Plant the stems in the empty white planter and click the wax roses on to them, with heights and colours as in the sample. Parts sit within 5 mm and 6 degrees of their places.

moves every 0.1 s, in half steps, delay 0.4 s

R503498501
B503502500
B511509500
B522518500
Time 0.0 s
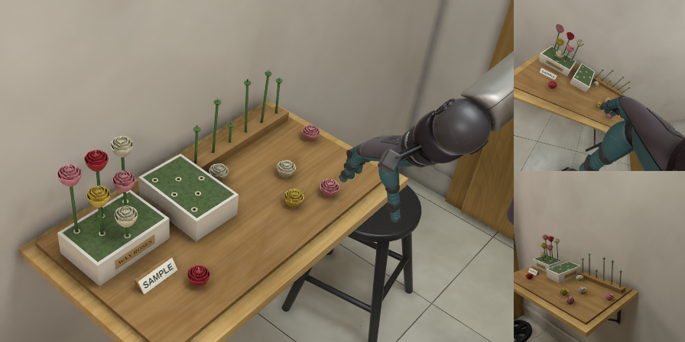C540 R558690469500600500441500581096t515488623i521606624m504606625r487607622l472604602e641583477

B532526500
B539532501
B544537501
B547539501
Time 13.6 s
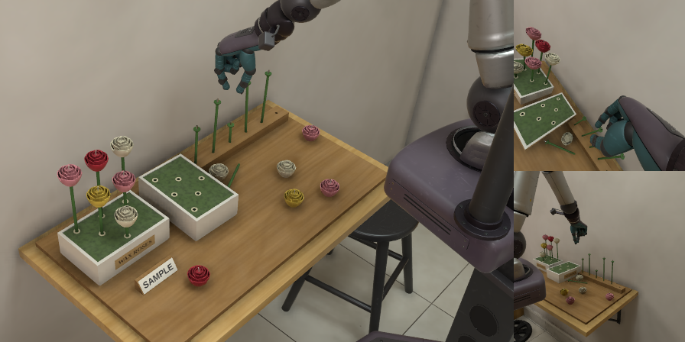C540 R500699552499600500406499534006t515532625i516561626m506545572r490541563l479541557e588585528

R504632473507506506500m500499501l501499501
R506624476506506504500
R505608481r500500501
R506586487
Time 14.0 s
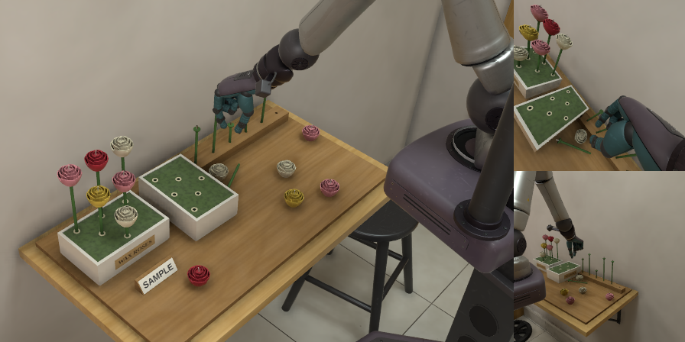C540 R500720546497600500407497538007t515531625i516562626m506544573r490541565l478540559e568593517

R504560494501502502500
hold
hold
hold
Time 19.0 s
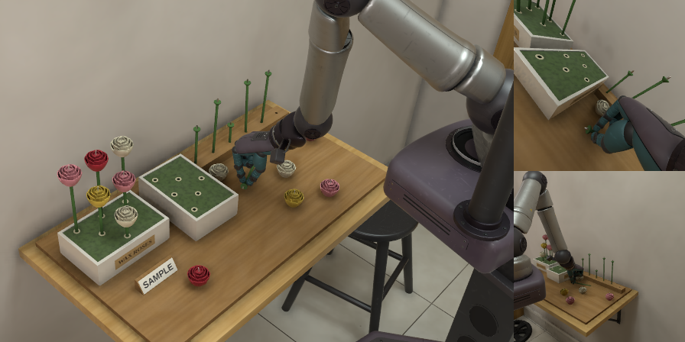C540 R511754549494600503409493541000t515537625i516552626m506545565r490542557l478541552e541620513

Rt500502499i500498499
Rt500499500i500501500
Rt500497500i500503500
Rt500495500i499505500
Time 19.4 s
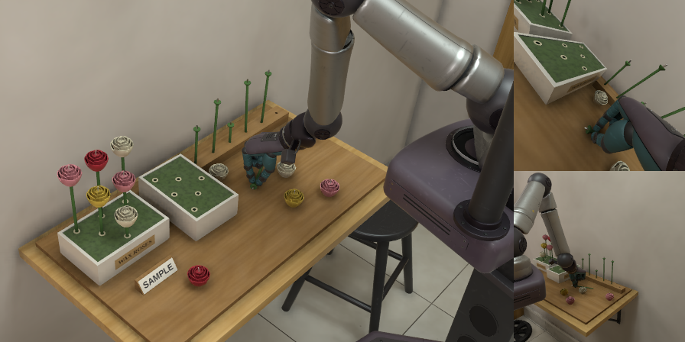C540 R515756551494600503409493541000t515537625i516552626m506545565r490542557l478541552e540622517

Rt500490500i498512499m500498503r500500503l500500502
Rt501490500i499510500m500499505r500500504l500499503
Rt500490500i499506500m500500504r500499503l500499503
R504498499t500493500i500501500m500501504r500500502
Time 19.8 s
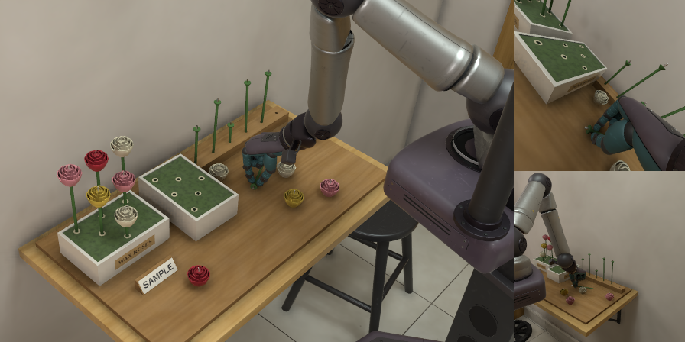C540 R515756551494600503409493541000t515535624i516555626m506545565r490542557l478541552e540622517

R504488499m500501503r500500502l501498503
R502476499503500501500i500499500m500500502r500500502l501499504
R501474497515498494500t500503500m500500502r500500502l501499503e502486445
R500480494528496489500t500506500r500500502
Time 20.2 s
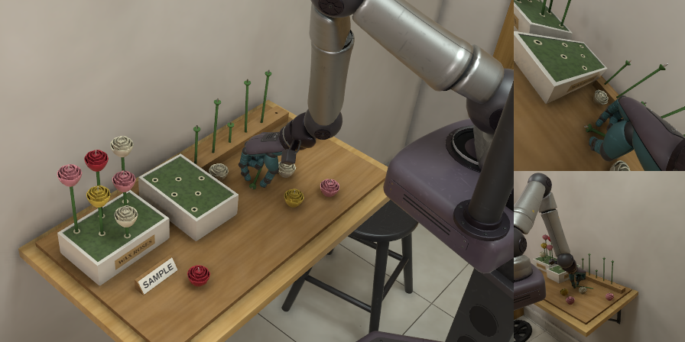C540 R515756551494600503409493541013t515526624i515565625m507544569r490541561l478540555e540622517

R498488490538494483500m500500502r500500502l500500501
R498492490544492481500
R499494492546492480500r500499501
R499494492548492479500r500499501
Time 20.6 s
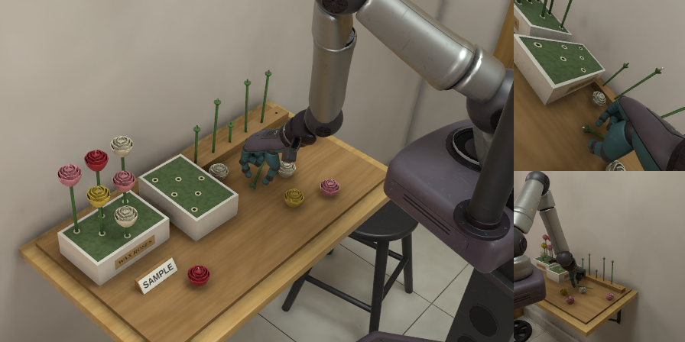C540 R516753551495600506409493540014t515525624i515564625m507544572r490541564l479539559e541620515

R499494492548492481500
R498494490548492481500t500501500
R498496490548492481500
R498496490548492479500
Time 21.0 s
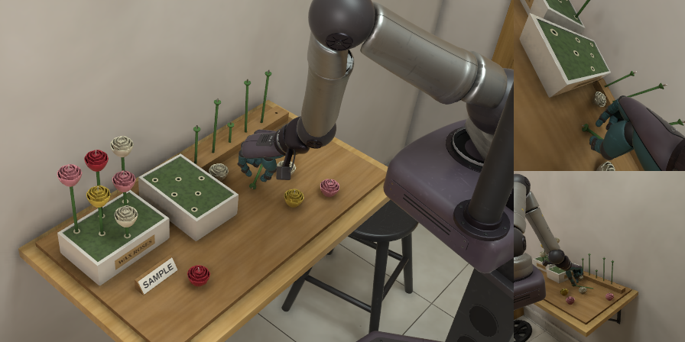C540 R515752551505596529406494535010t515529624i515564625m507544574r490540566l478539559e539624494

R499496492548492479500
R499496492544492481500
R500496494534494487500
hold
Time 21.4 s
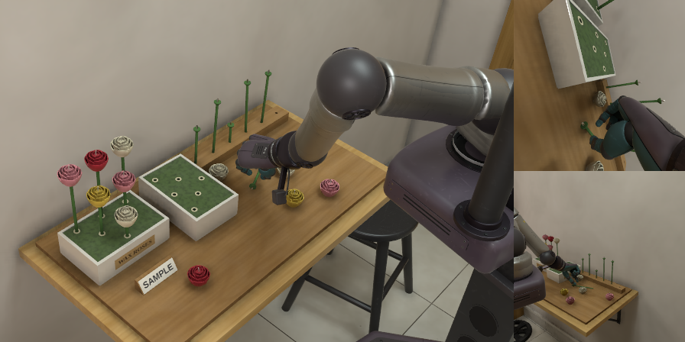C540 R515751550513584553404496529009t515530624i515564625m507544574r490540566l478539559e542636468

hold
hold
hold
hold
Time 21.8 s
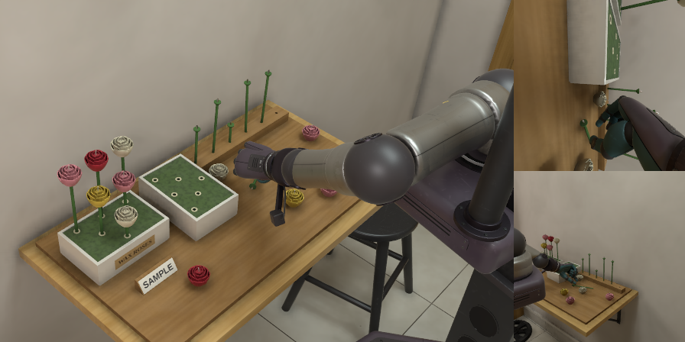C540 R515751550518569571403500525009t515530624i515564625m507544574r490540566l478539559e553656445

hold
hold
hold
hold
hold
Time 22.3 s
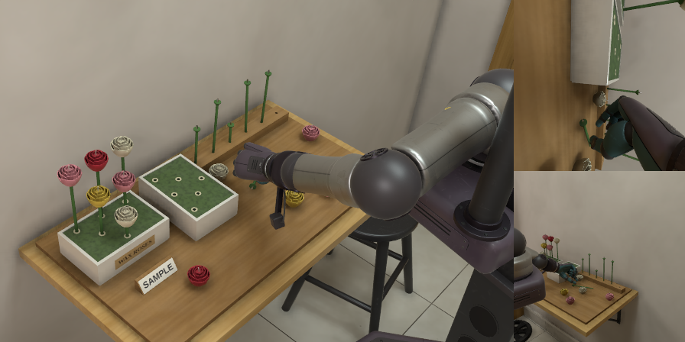C540 R515750550518567572403500525009t515530624i515564625m507544574r490540566l478539559e556660442

R501500502
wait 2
R499512503
R499524503500502500500
R499528503
R501526502
R500522500
R502520499
hold
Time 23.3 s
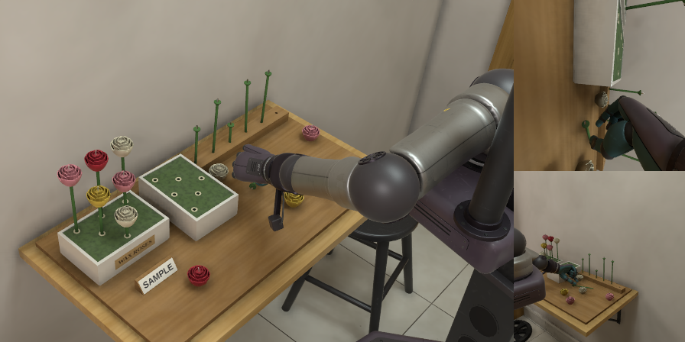C540 R515753550519567572403500525009t515530624i515564625m507544574r490540566l478539559e555662442

R503506501
hold
Rt500504500i500495500
hold
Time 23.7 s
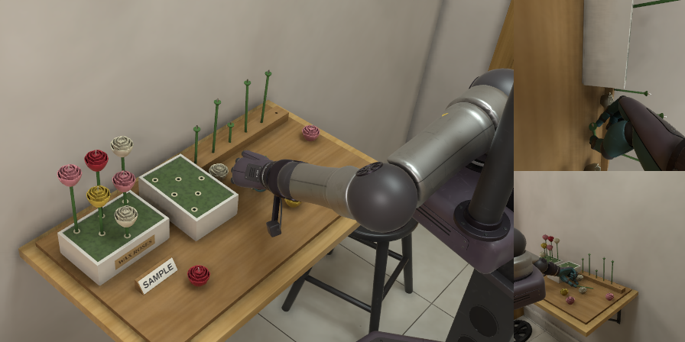C540 R515756550519567572403500525009t515530624i515564625m507544574r490540566l478539559e556666442

Ri501495500
Rt500503500i501495500
Rt500503500i501495500
Ri501494500
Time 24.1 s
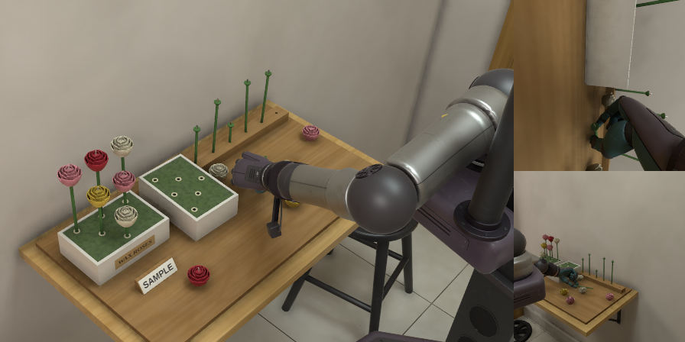C540 R515757550519567572403500525006t515532624i515561626m507544574r490540566l478539559e556667442

Rt500503500i501493499
Rt500503500
Rt500501500i500496499
Rt500505498i501493497m500500499r500500499l501500499
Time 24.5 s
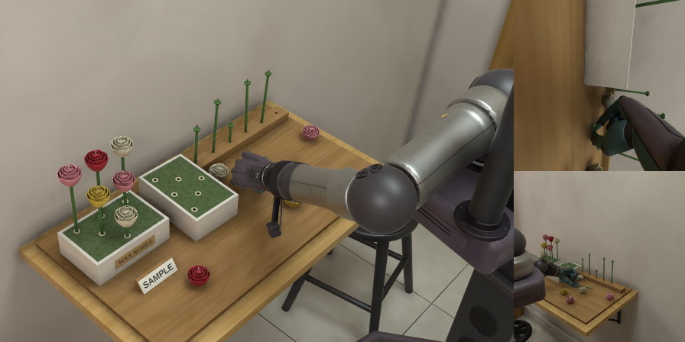C540 R515757550519567572403500525000t515536624i516557626m507544574r490540566l478539559e556667442

Rt501507498i502491497m500500497r500500497l501500497
R503490501t500505498i501494498
R503478501t500504499i500495499m500500497r500500497l500500497
R503464501m500500497r500501498l500501498
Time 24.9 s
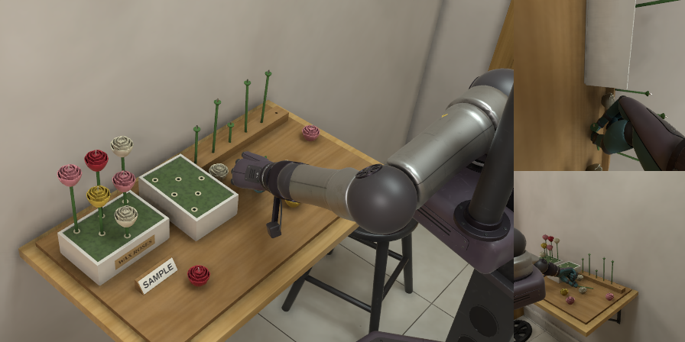C540 R515757550519567572403500525000t515536624i516554626m507544574r490540566l478539559e556667442

R501454502i501495498r500501498
R500454500t501504499
R503458501
R503470501
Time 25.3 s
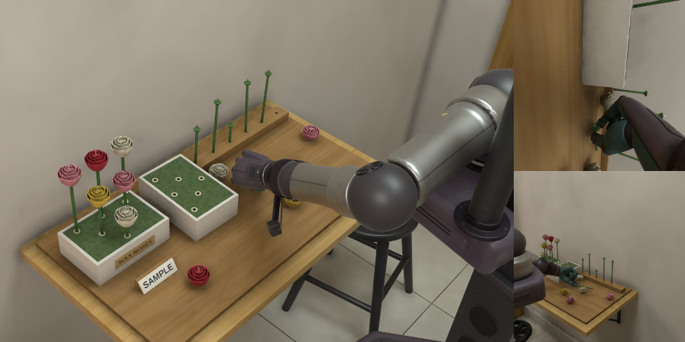C540 R515755550519567572403500525000t515536624i516553626m507544570r490540562l479539556e556666442

hold
hold
hold
hold
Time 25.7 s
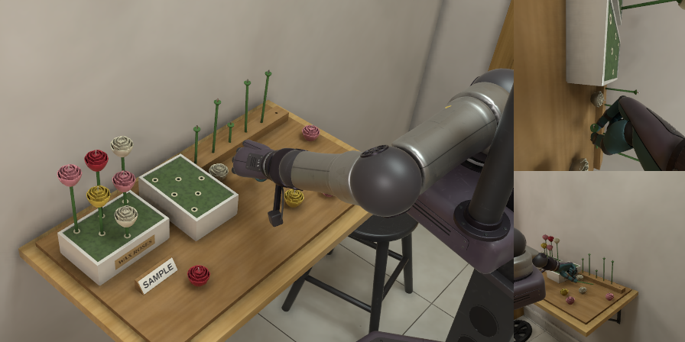C540 R515748550519567572403500525000t515536624i517553626m507544569r490541561l479540555e555659442

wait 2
R500480500493500503500
R497458497484500504500
R489440494472500506500t500505498i500497499
R483432489462500508500
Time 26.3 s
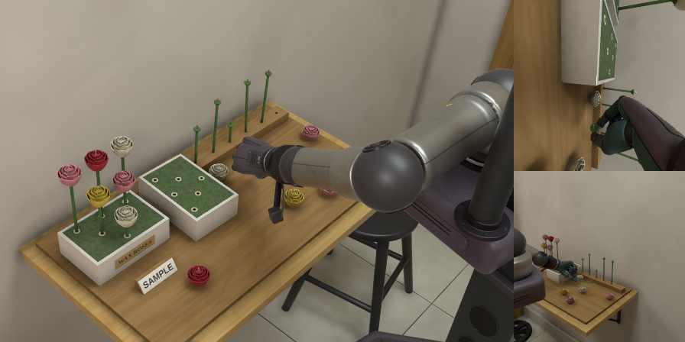C540 R515747550519567572403500525000t515536624i517553626m507544569r490541561l479540555e556657442

R478432487454500509500
R475434484452500510500
R472438483451500513500
R469440482451500513500
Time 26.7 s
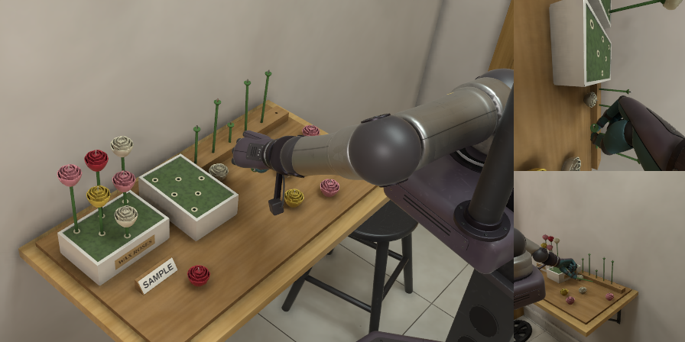C540 R514742549518572567403500526000t515536624i516553626m507544569r490541561l479540555e553645448

R470444484451500513500
R470446484451500513500
R470448484449498513500i501495499m500500499
R469448482449498513500t501505499i501494499r500501499l500500499
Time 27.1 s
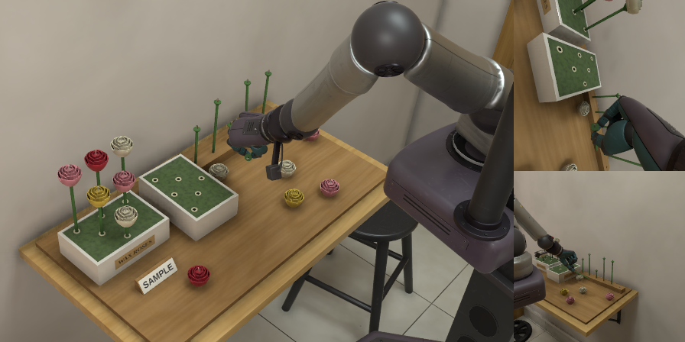C540 R510733546514587547403502526000t515537624i516554626m507544569r490541561l479540555e552614472

R470452484451500513500t501506499i501493498m500500498r500501498l500501499
R470454484453500512500t501507498i501492497m500500498r500501498l500501498
R471460481453500512500t501509498m500500498r500501498
R469460480453500512500t501509498
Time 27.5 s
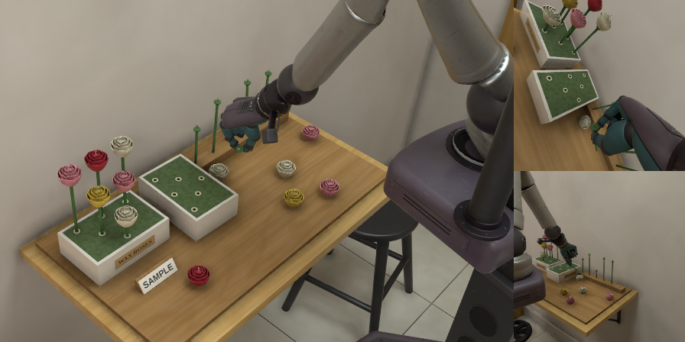C540 R505726542509597522403503525000t515537624i516554626m507544568r490541561l479540555e561597500

R468460478451500513500i501496499m500501499r500500499
R465460477449500513500
R462462474449500511500
R457464472449500511500
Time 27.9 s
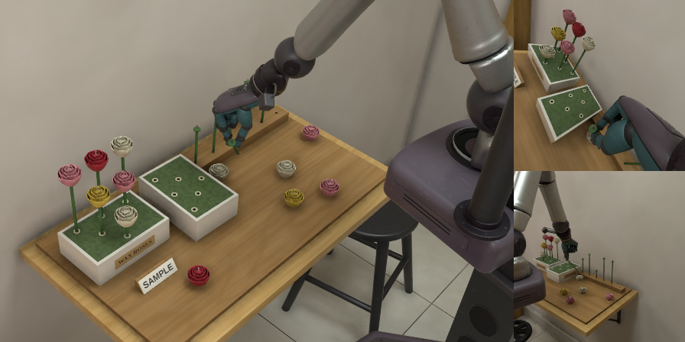C540 R500720539503600497403503524000t515535624i517550625m507544566r490542559l478541553e572592527

R454474469449500513500
R452488465451500513500
R463508471459500511500t501509497m500500499l500500499
R476526482471502507500t501508497
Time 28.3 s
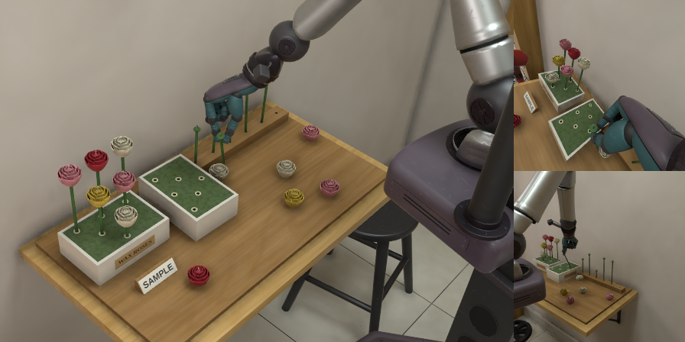C540 R494714534497596471403504523000t515536625i517552626m507545565r490542558l478541553e582599552

R490530491t500505498i500496499m500499501l501500500
Rm500499502r500500501l501500501
R501508497496500501500m500499503r500500502l501500502
hold
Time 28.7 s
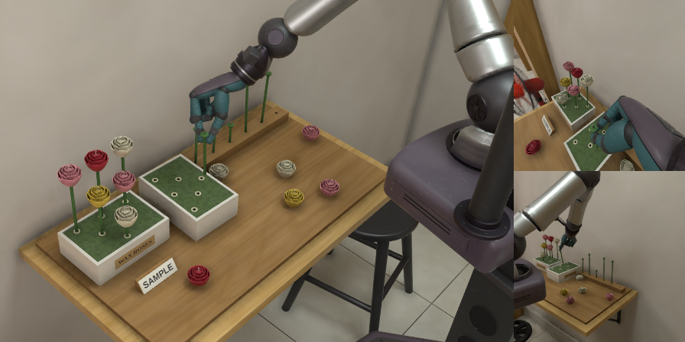C540 R486711528492585448402504522000t515536625i517552626m507545565r490542558l478541553e586614570

R502500499l500499501
hold
hold
hold
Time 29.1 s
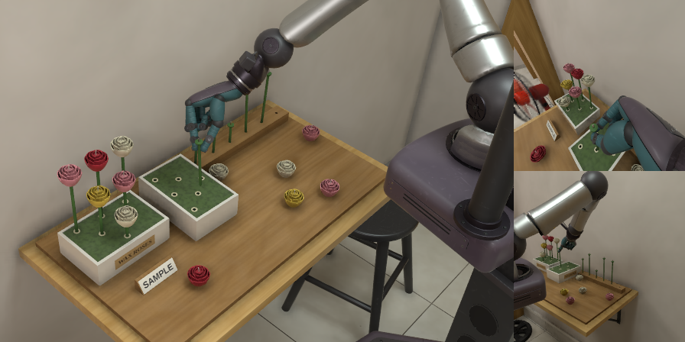C540 R485715527490581442403504522000t515536624i516552626m507544566r490542559l479541553e585621575

hold
R504510500495500504500
R504518500490500508500
R505518502
R504512500
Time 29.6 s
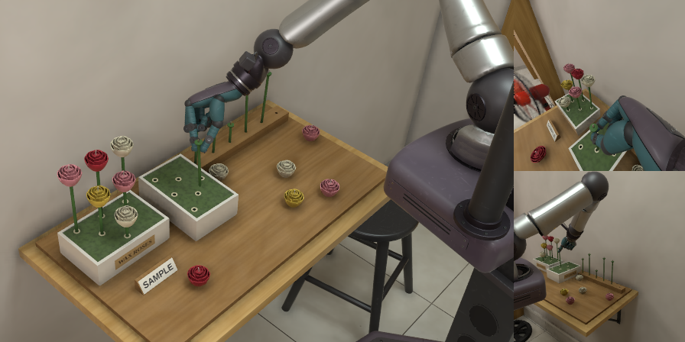C540 R485715527490580442403504522000t515536624i516552626m507544567r490542560l479540554e585622575

R504514499497500503500
R504520499
R502518499
R503510501
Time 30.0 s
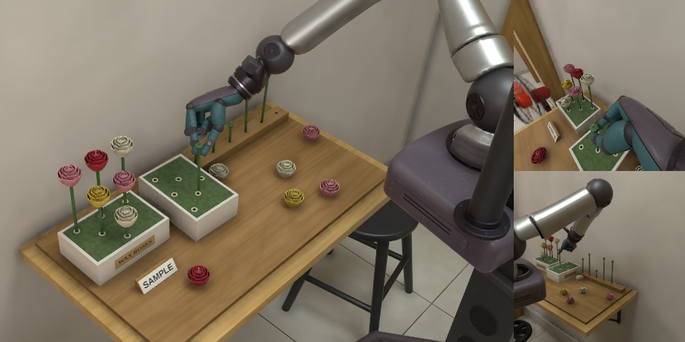C540 R485717527488578438402502522000t515536624i516552626m507544567r490542560l479540554e587628579

hold
hold
hold
R502508499
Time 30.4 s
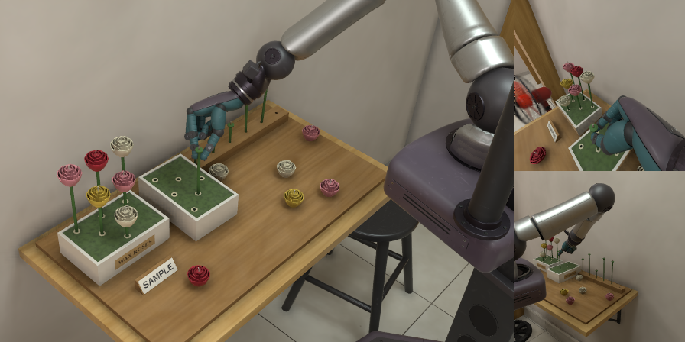C540 R485720527487577438402501522000t515536624i516552626m507544567r490542560l479540554e587631581

R502518499
R502528499
R502532499
R504534499
R504532499t501505499i500497499
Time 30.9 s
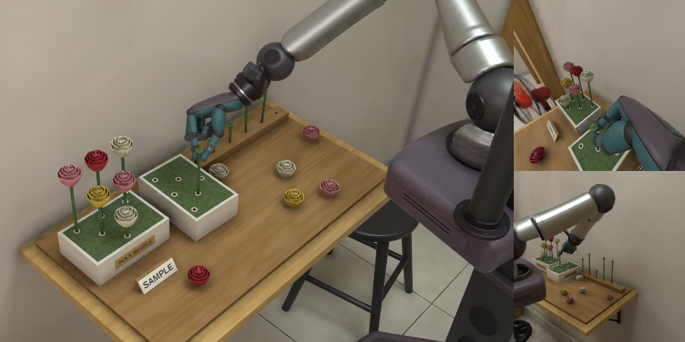C540 R485721527487577438402501522000t515536624i516552626m507544567r490542560l479540554e587632581

R502522499t500502500i500499500
Rt500499500i500501500
Rt500497499i500503500
Rt500495500i499505500
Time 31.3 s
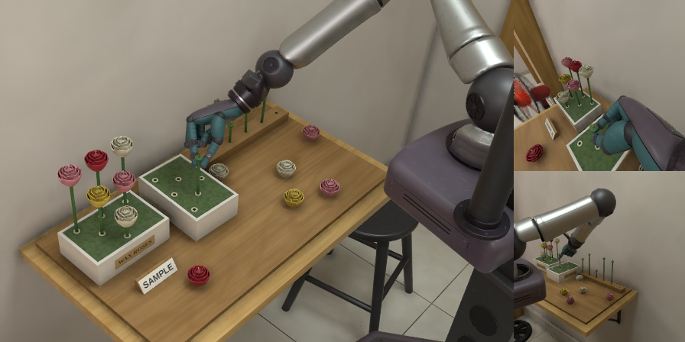C540 R485726527487577438402501522000t515536624i516552626m507544567r490542560l479540554e586636583

Rt500487500i498519500m500500503r500500502l500500502
Rt500491500i499514499m500500502l500499504
Rt500497500i499508499m500500502
Rt500501500i500501500m499500502r500500502
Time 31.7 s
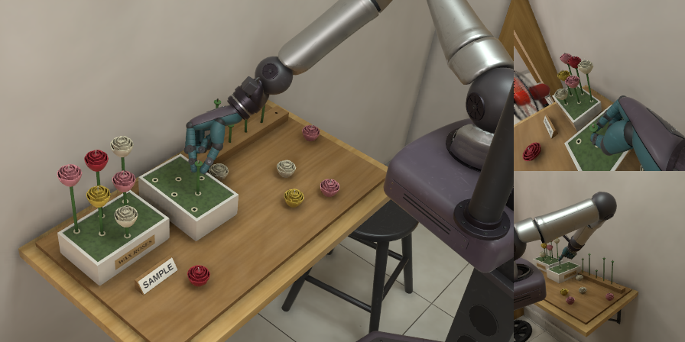C540 R485729527487577438402501522000t515534624i516554626m507544567r490542560l479540554e585639583

Rl501500502
Ri500499500m500500502r499500502
Rm500500502
Rm500500502r500499501
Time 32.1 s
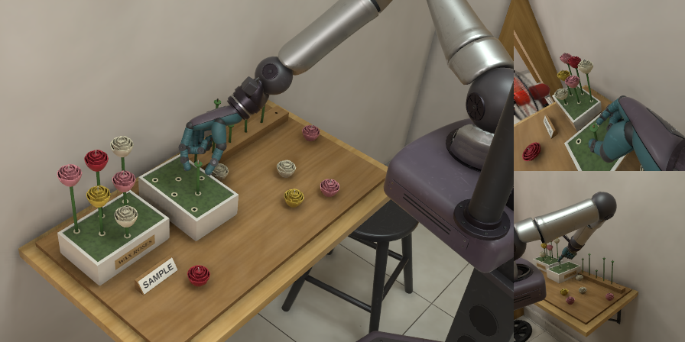C540 R485729527487577438402501522016t515524624i515568625m507544570r490542562l478539558e585639583

Rm500500502r500499501
hold
Rr500499501
hold
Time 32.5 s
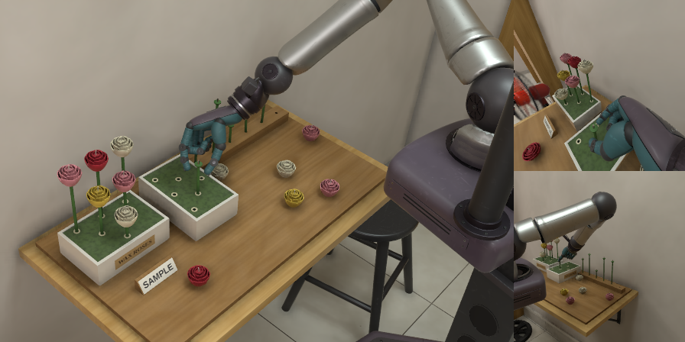C540 R485729527487577438402501522015t515526624i515568625m506543572r490542564l479539559e585639583

R503496501
R503478501
R503456501t500501500i500499500
R507434508504500499500t501505499i501495499m500500499r500500499l500500499
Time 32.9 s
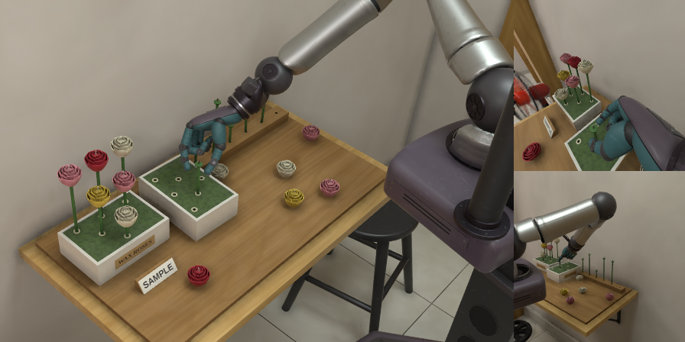C540 R485729527487577438402501522015t515526624i515568625m506543574r490541565l479539560e585639583

R512420521508500499500t500501500i500499500m500500501r500500501l500501500
R524420551516500496500t500504499i500496499m500500499r500500499l500500499
R534428581524500495500t500499500i500501500m500501501r500500501l500500501e556416474
R543440606531500492500i500501500
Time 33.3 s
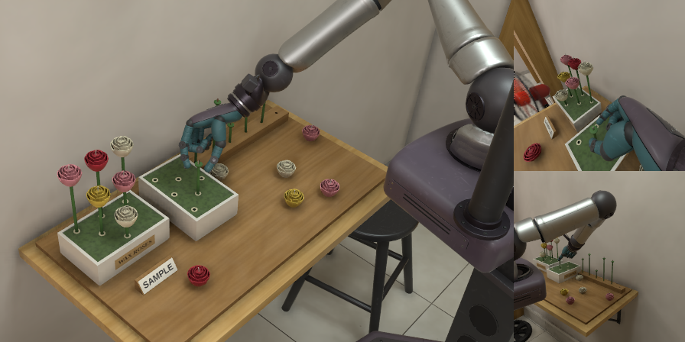C540 R485726527487577438402501522015t515526624i515568625m506543574r490540566l479539560e585637583

R548450619538500492500t500498501
R551458626541500490500
R554464627543500490500
R554470627543500490500
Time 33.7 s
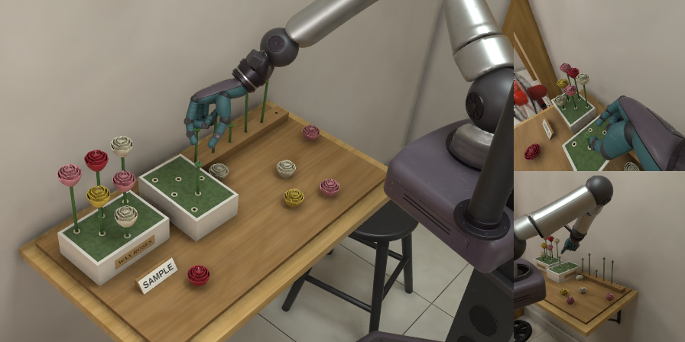C540 R487715533488582443403501522010t515529624i516565625m506543573r490540565l479539559e591623579

R552476628544502492500
R552484628544500492500
R552490628541500490500
R550502622538500492500
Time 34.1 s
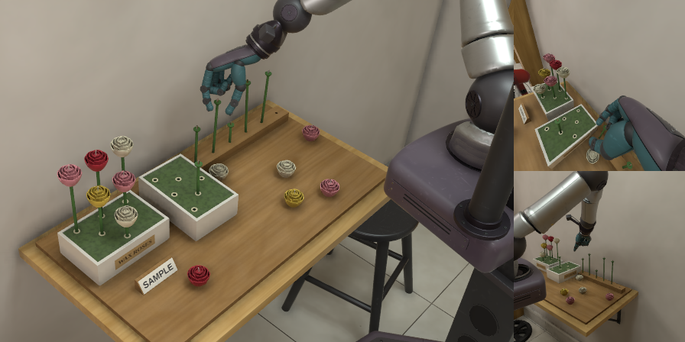C540 R495708554492592462403501522013t515527625i516567625m506544574r490540566l479539560e600611573

R546514613531502492500
R536528581522502496500
R521536550514500497500
R511530522
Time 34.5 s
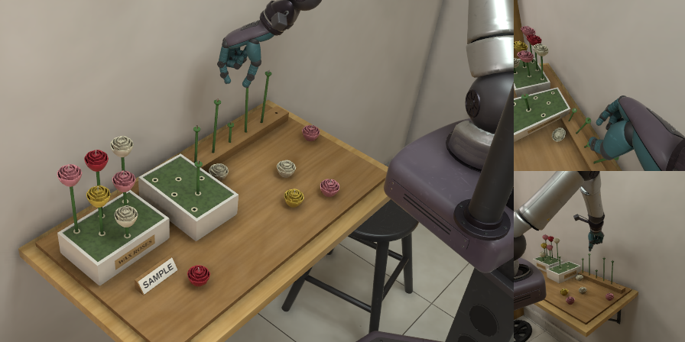C540 R503705575496599485403500523013t515527625i516567625m506544574r490540566l479539560e604604567

hold
hold
hold
hold
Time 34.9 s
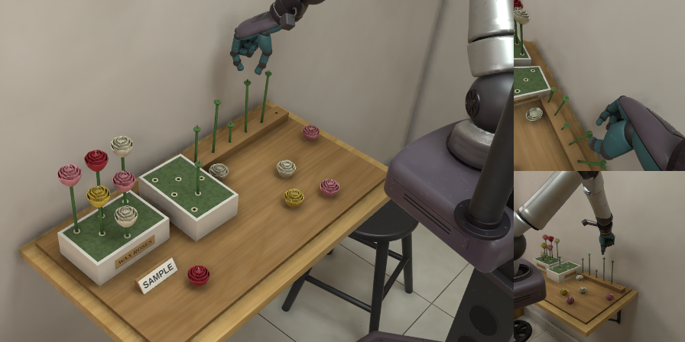C540 R509709590500600498403500524013t515527625i516567625m506544574r490540566l479539560e604604567

hold
hold
hold
hold
hold
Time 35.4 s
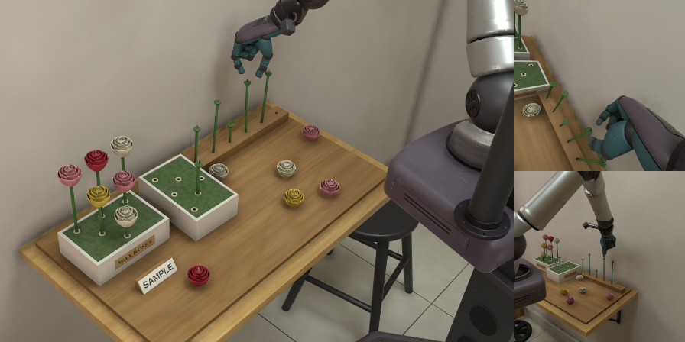C540 R509711591500600500403500523013t515527625i516567625m506544574r490540566l479539560e603605568

hold
R503498497
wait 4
R499508496
R495518493
R495534493
R498544494
R501548497
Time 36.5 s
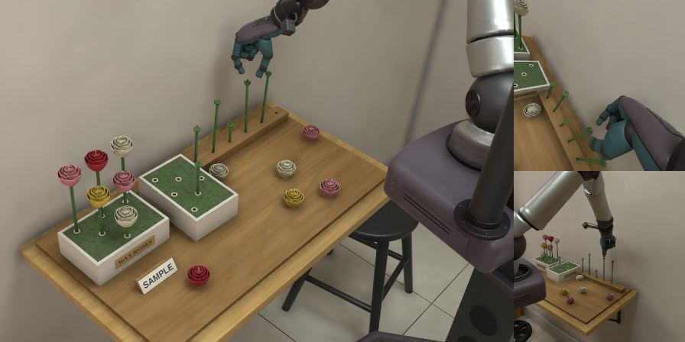C540 R509711591500600500403500523013t515527625i516567625m506544574r490540566l479539560e603605568

R501544497
R502530499
hold
hold
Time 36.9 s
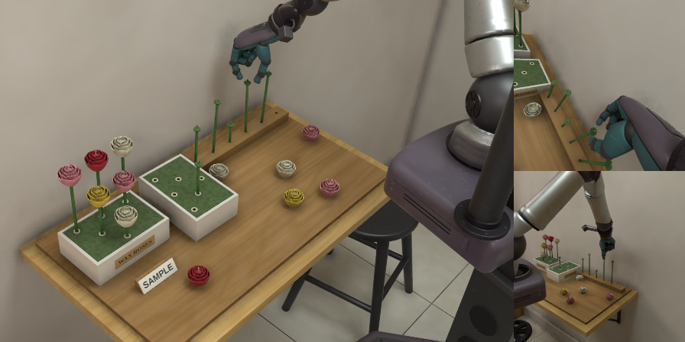C540 R508716590500600500403500523013t515527625i516567625m506544574r490540566l479539560e601606569

Rt500506500i500497501
hold
Rt500506500i500495500
Rt500505500i500493500
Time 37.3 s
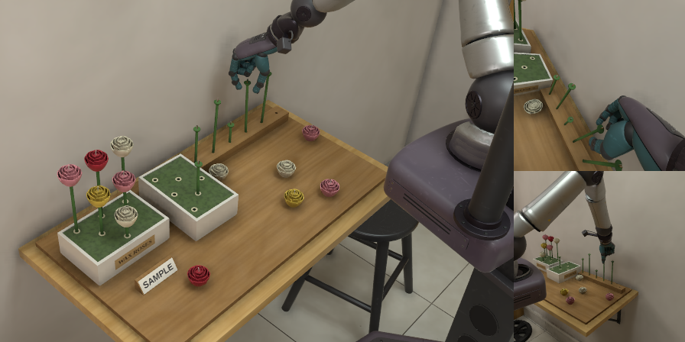C540 R508722590500600500403500523013t515527625i516567625m506544574r490540566l479539560e598609570

Rt500505500i501493500
Rt500505500i501494500
Rt500505500i501493500
Rt500505499i501493499
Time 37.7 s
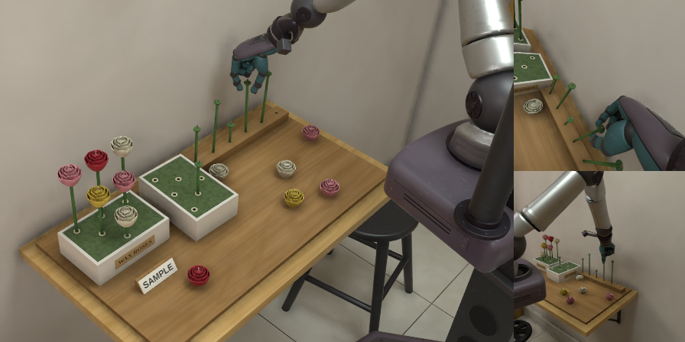C540 R508722590500600500403500523006t515533625i516563626m506544574r490540566l479539560e598609570

Ri500495498m500500499r500500499l500500499
Rt501507497i501494497m500500497r500500497l501500497
hold
Rm500500497r500500497l501500497
